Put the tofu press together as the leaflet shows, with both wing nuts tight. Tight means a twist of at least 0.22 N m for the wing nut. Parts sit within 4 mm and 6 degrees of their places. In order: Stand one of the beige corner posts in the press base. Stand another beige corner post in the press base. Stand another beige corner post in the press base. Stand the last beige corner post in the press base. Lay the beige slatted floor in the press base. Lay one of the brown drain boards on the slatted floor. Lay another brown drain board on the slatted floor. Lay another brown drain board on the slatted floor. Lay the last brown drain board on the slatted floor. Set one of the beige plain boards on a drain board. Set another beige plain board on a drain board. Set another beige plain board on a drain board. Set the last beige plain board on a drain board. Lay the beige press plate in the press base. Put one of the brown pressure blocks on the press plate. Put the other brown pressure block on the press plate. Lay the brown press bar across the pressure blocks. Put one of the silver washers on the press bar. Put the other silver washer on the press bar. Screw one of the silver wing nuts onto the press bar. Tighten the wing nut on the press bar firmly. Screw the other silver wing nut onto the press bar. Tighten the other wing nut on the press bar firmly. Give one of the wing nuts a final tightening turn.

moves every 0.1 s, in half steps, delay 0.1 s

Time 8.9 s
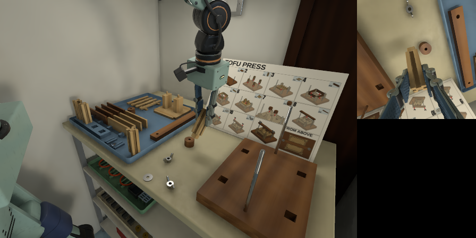C527 R525562375508598520431491572027e461435331

R595498455515498479500e535516448
R593496449513498481500
R591496447513496481500
R589498445513496483500
R589498445515496483500
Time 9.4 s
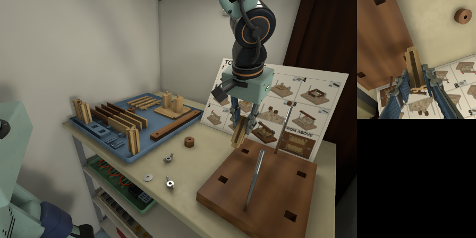C527 R551561362524591533427495569027e472440316

R591496445515498483500
R591496441513498483500
R590502439513498483500
R582510441511498485500
R561522455509498488500
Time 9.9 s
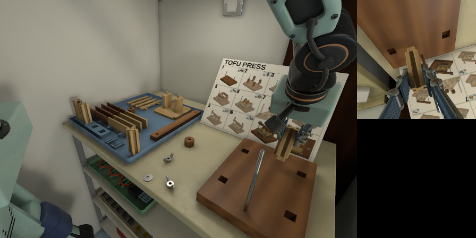C527 R576561346536582545425498566027e482453295

R538532474506500492500
R517526491
R504512500
hold
hold
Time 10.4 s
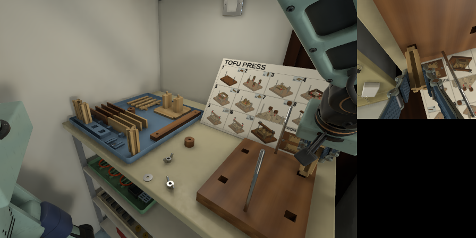C527 R585566339541577549424499565027e487464287

hold
R498502500500498500500
R498506502502496500500
R498512500
R500516498
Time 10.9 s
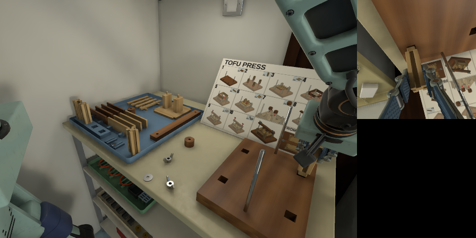C527 R585567339540577550423498564027e487464287

R500520500
R500522500
R500514500
hold
hold
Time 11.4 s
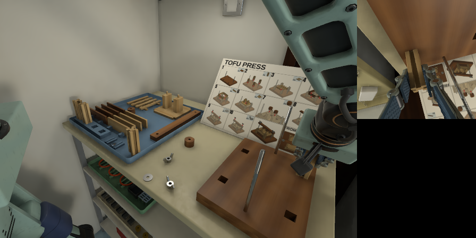C527 R585571339540577550423498564027e488467286

R500506500498500500517
hold
hold
hold
hold
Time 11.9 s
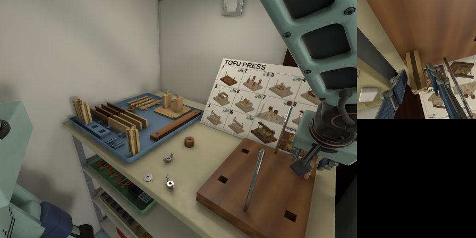C527 R585572339540577550423499564044e488467286

hold
R500470500
R500438500
R490418501
R474414505498502502506
R443430511494502506500
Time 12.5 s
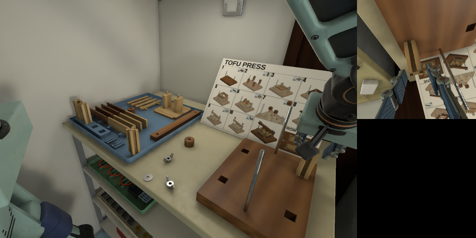C527 R584561339540577549423499564044e485460287

R417454519489502509500
R402474524487502511500
R400486526487502511500
R396492524487504513500
R393494522487504513500
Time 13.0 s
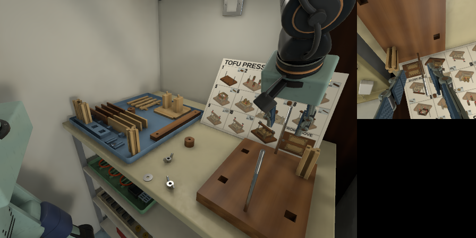C527 R562548344536584541425500566050e469439296

R395498522485502513500
R396500524485502515500
R396500526485502515500
R394500524485504515500
R394500524485504515500
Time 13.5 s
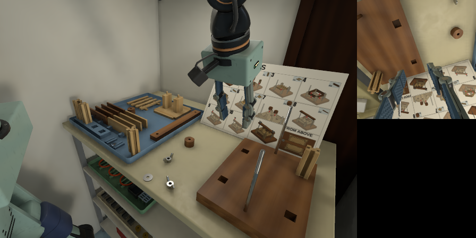C527 R533547351527592529427500569050e452426309

R396500524485502515500
R399500522485502515500
R397500520485504515500
R395502522485504515500
R394504526485504515500
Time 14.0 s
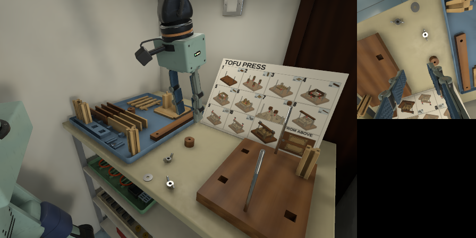C527 R505547357516598515430500572050e436419317

R396508526487502513500
R396512524487502513500
R400522524489502513500
R409532523491502512500
R435542514493502510500
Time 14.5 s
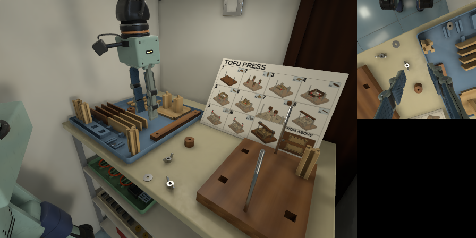C527 R476550364505600502432501574050e427417321

R464546506496502506500
R486532501
R498514502
R500504500
hold
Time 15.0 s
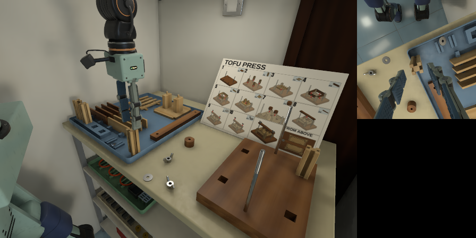C527 R466559366501600498433501575050e431419326

hold
hold
R500512502
R500526502
R500536500
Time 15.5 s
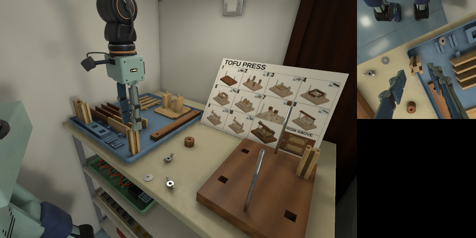C527 R466561366500600499433501575050e432420327

R500538500
R500534500
R500524500
R500512500
R500504500
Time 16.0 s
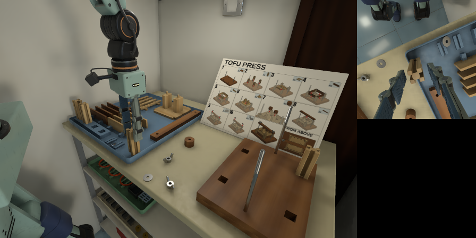C527 R466570366500600499433501575050e439423332

hold
R498500500500500500464
hold
hold
hold
hold
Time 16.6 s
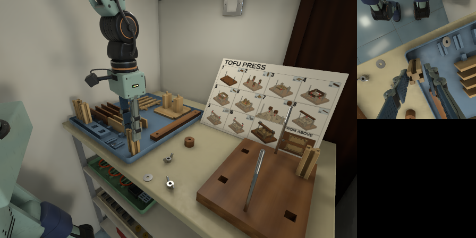C527 R466570366500600499433501575030e439423333

hold
R500498500
R500484498
R500466498
R500446500
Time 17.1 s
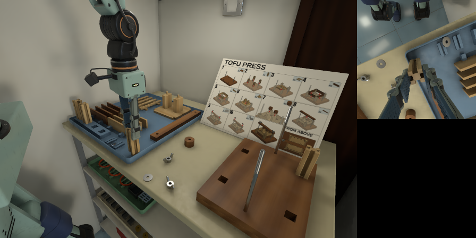C527 R466568366500600499433501575027e438423332

R502438502
R500458500
hold
hold
hold
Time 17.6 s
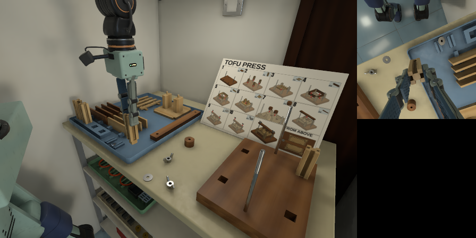C527 R466557366501600499433501575027e430419325

R521486489
R546472475500498500500
R570472462
R587478453500496500500
R591484449
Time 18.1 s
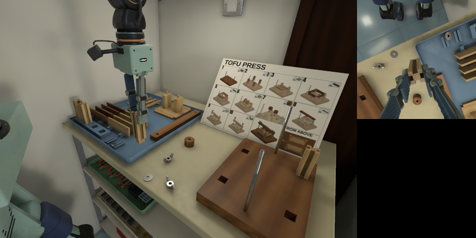C527 R475553361500600499433501574027e431418322

R589486447500496498500
R589490447
R591490447498496498500
R591492445498496498500
R589492445500496498500
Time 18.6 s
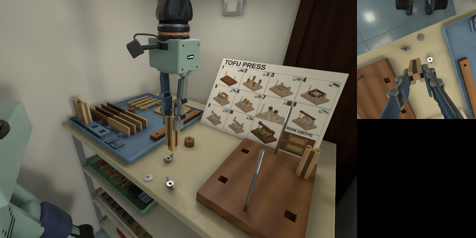C527 R501549346500600499430501571027e441421319

R589494443500496498500
R591494445500496500500
R591494447500496498500
R591496447500496498500
R591498445500496498500
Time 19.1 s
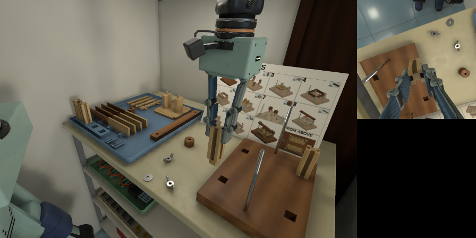C527 R526547331500600500427500568027e455428316

R591500445500496498500
R591506449
R589514451498496498500
R581534455
R568552460500498498500
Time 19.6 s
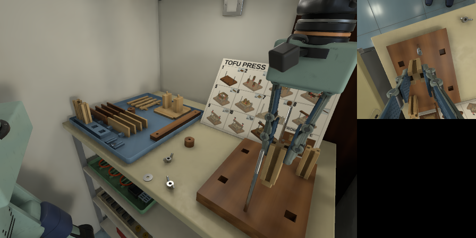C527 R551548317500600500424500566027e472440311

R544558474500498496500
R521552489
R506532498
R502514500
hold
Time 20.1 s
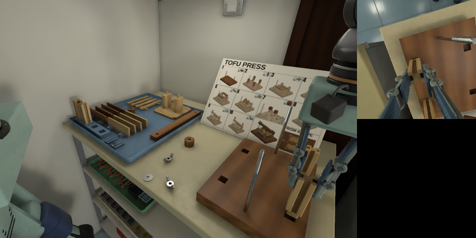C527 R561561311501600500424501564027e483452308

hold
hold
R498504500502500502500
R498508500
R500512500502500502500
R500516500
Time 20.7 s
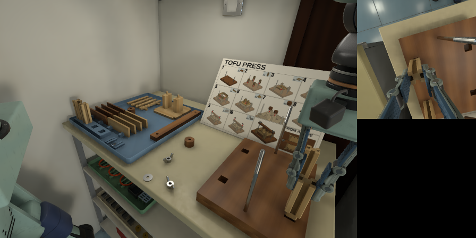C527 R561563310500600500424500564027e483453308

R500520500
R500522500
R500514500
hold
hold
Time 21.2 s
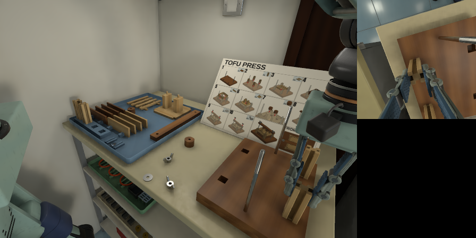C527 R561567310500600501424500564027e485455307

R500504500500500500517
hold
hold
hold
hold
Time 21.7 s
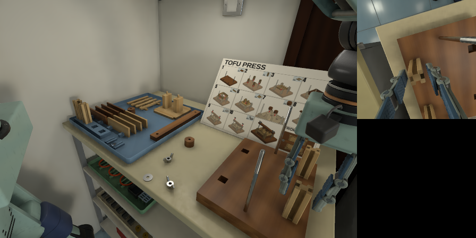C527 R561567310500600501424499564044e485455307

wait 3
R500470498
R498442500500498500500
R477428513500494500500
R450434529500488500506
R431448546500482500500
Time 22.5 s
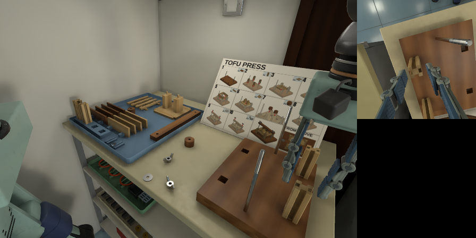C527 R559557311500600501422500563044e481449308

R423466558500480502500
R414482561500478502500
R410490561500476502500
R407494559500476502500
R410498559500476502500
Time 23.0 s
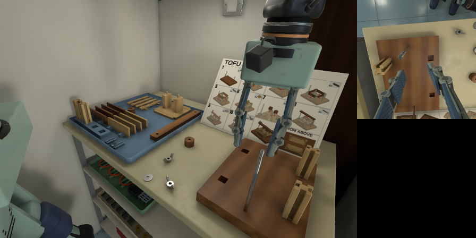C527 R537548326501600501411500546050e464433312

R410498561500474502500
R410498563500474502500
R412496561500474502500
R415498557500472502500
R412500559500472500500
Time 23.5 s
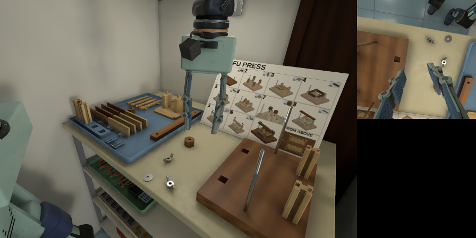C527 R512548343501600500403500523050e449424316

R410500563500472500500
R408500561500472502500
R410502559500472502500
R409502559500472502500
R409500559502470502500
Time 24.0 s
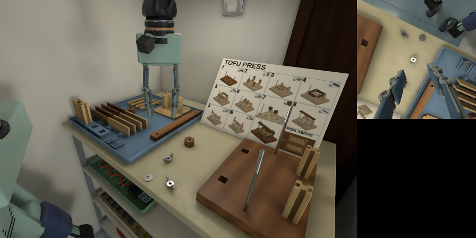C527 R487548359501600500400501496050e436419319

R410502559502470502500
R411502557500472502500
R413498557500472500500
R412496559500472500500
R414498559502474502500
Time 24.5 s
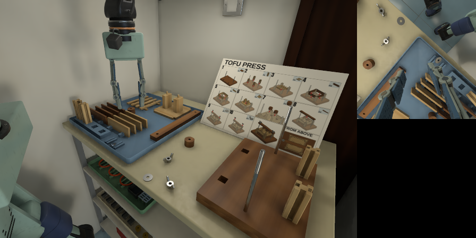C527 R462548375501600500405501469050e428418322

R414500559502474502500
R413500557500474502500
R411500557500474502500
R412502559502474502500
R414502559502474500500
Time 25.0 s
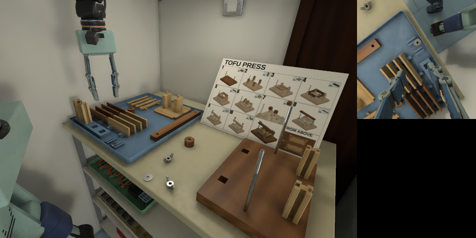C527 R438547391501600499416501446050e426418328

R414506559502476500500
R414512559500478502500
R417522557500480502500
R421532552502480500500
R444540535502486500500
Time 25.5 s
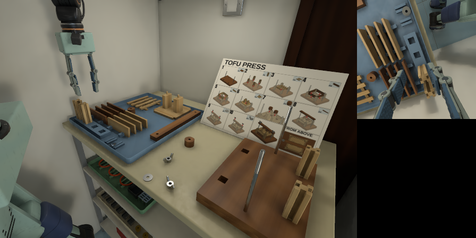C527 R414550408501600500430501428050e427423343

R471544520502492502500
R491530510
R498514502
hold
hold
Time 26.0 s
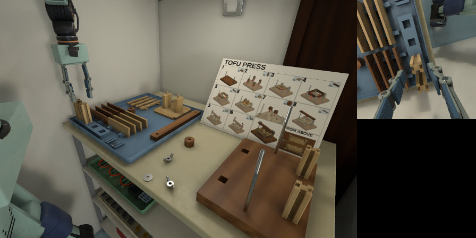C527 R406559413501600500436501423050e427429353

R502500500
hold
R500502500
R500512500
R502524500
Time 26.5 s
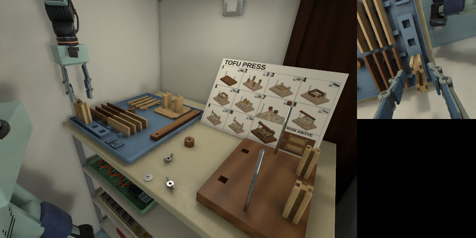C527 R406560413501600501436501423050e427429353

R502534500
R500538500500500498500
R498534500
R498524500
R500512498
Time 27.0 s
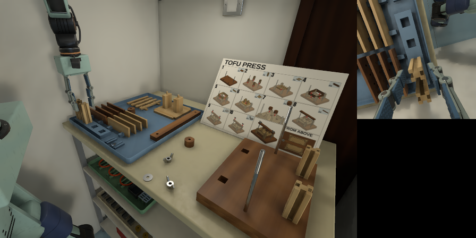C527 R406569413502600500436501423050e428433359

R500504498
hold
R500500500500500500464
hold
hold
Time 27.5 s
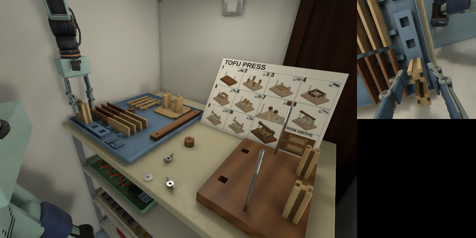C527 R406570413502600501436502423044e427433360

hold
hold
hold
R500496500
R500484500
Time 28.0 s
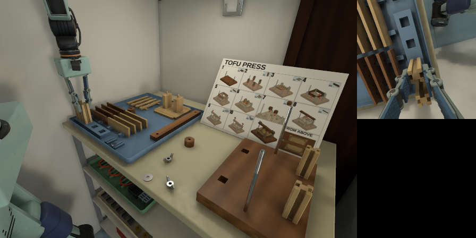C527 R406570413502600500436501423027e427433360

R500466500
R500446500
R500436500
R500458500
R500486500
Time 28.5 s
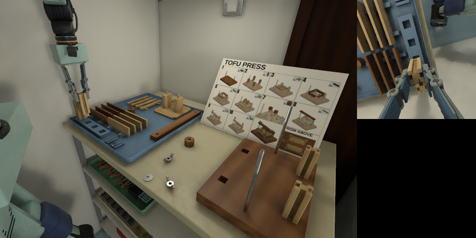C527 R406557413502600501436502423027e427428353

hold
hold
R514478493
R533460482
R558460461
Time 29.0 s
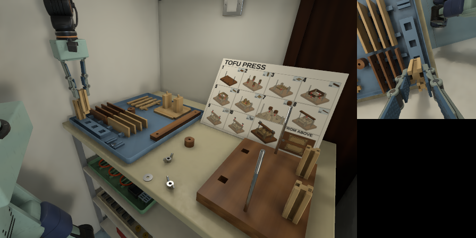C527 R408554412502600501436502423027e427427350

R579470448
R589482447
R591490445
R591494443
R591496441
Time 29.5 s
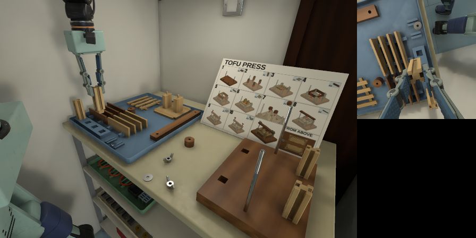C527 R430548398501600501436502423027e428420333

R591498441
R590500441500500500500
R587500443
R587500443
R589500443
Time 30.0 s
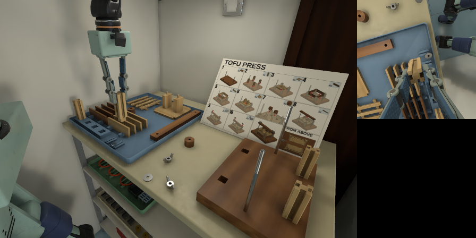C527 R455547382500600502436502423027e428418323

R589500443
R589502443
R589502445
R589504445
R591504445
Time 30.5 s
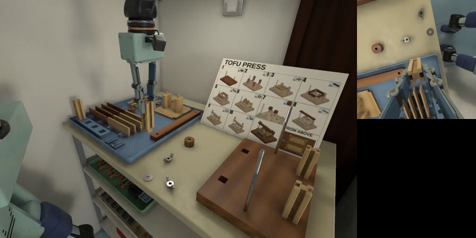C527 R480548366500600501436501423027e435419319

R591504445500500498500
R591504443
R591504443
R591506443
R589510445
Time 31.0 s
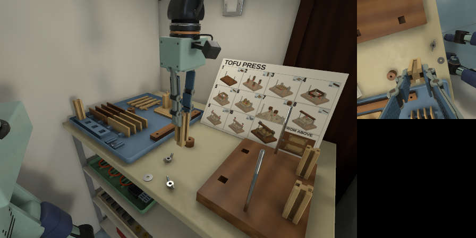C527 R506549350501600502436502423027e447423314

R587514445
R587522447
R581532451
R554542467
R527546484
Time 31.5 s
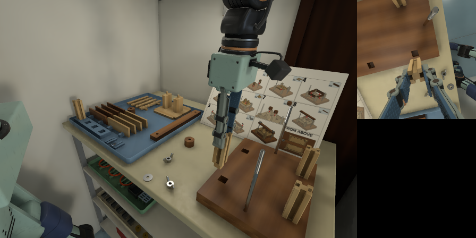C527 R529556336500600502436501423027e463432309

R508532494
R500514500
hold
R500500500
hold
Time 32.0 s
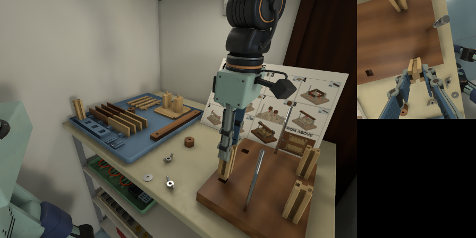C527 R530561335501600501436502423027e468436309

hold
R498504500
R496508500500498500500
R498512500
R500516500
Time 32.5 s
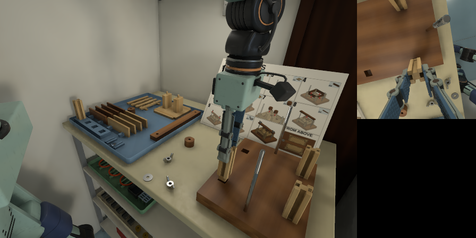C527 R530563334501600501437502423027e468436309

R500520500
R500520500
R500512500
hold
R500502500
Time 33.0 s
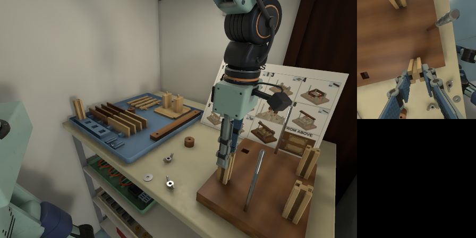C527 R530567335501600501437502422027e470438309

hold
R500502500500500500517
hold
hold
hold
hold
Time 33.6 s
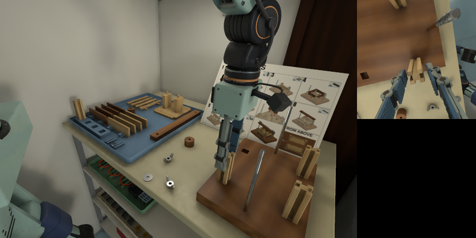C527 R530567335501600501437502422044e470439309

hold
R500470500
R494442504
R471432516
R448436533500500500506
R431452546
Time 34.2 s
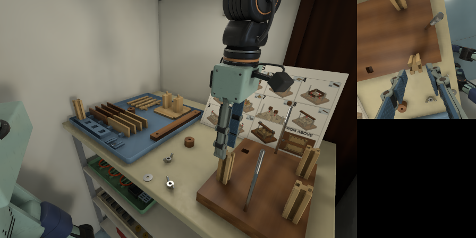C527 R527557336501600502437502422044e464433309

R419472555
R415484557
R417490557
R415494557
R410498559
